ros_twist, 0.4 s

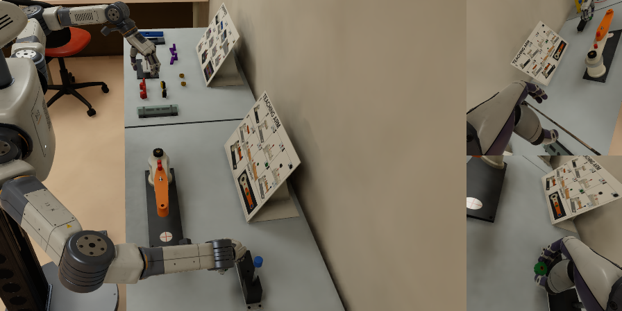R 606 -333 63, 0 0 -100, 50 87 0, 22, tips 16 28 124, 23 65 126, 6 64 125, -10 41 58, -21 41 53. L 422 410 305, 0 0 -100, -82 58 0, 65, tips 15 -7 125, 24 -87 126, 7 -87 126, -10 -41 66, -22 -39 60. Base. Camera 430 -1038 1119, 18 73 -65, 98 -20 6

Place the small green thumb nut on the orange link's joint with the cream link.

right_twist: {linear: {x: -0.024, y: 0.041, z: 0.065}, angular: {x: 0.00, y: 0.00, z: 0.24}}
right_gripper: {position: 0.007}
right_thumb: {thumb_x: 0.000, thumb_y: 0.003, thumb_z: 0.000}
right_index: {index_x: 0.000, index_y: -0.001, index_z: -0.003}
right_middle: {middle_x: -0.002, middle_y: -0.004, middle_z: -0.002}
right_ring: {ring_x: -0.002, ring_y: 0.003, ring_z: -0.003}
right_little: {little_x: 0.000, little_y: 0.002, little_z: -0.004}
left_twist: {linear: {x: 0.000, y: 0.000, z: 0.000}, angular: {x: 0.00, y: 0.00, z: 0.00}}
left_gripper: {position: 0.065}
left_thumb: {thumb_x: 0.000, thumb_y: 0.000, thumb_z: 0.000}
left_index: {index_x: 0.000, index_y: 0.000, index_z: 0.000}
left_middle: {middle_x: 0.000, middle_y: 0.000, middle_z: 0.000}
left_ring: {ring_x: 0.000, ring_y: 0.000, ring_z: 0.000}
left_little: {little_x: 0.000, little_y: 0.000, little_z: 0.000}
cmd_vel: {linear: {x: 0.000, y: 0.000}, angular: {z: 0.000}}
